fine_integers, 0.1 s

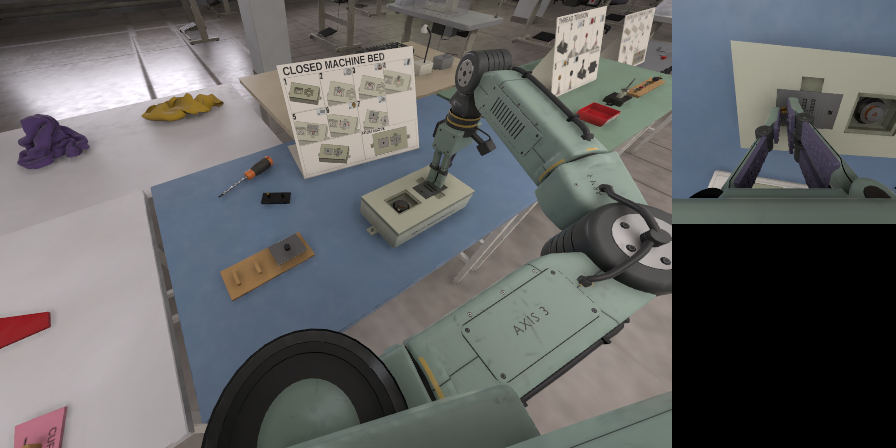R 651 -393 79, 0 0 -100, -40 92 0, 8. Base. Head -13 51. Camera 230 -18 493, 62 -15 -77, -23 -97 0
65112,-39342,7894,6429,-30744,-32,755,0,0,0,-2349,8845

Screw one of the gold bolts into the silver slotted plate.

65138,-39662,7894,-1344,-31382,-35,0,13,18,0,-2335,8841
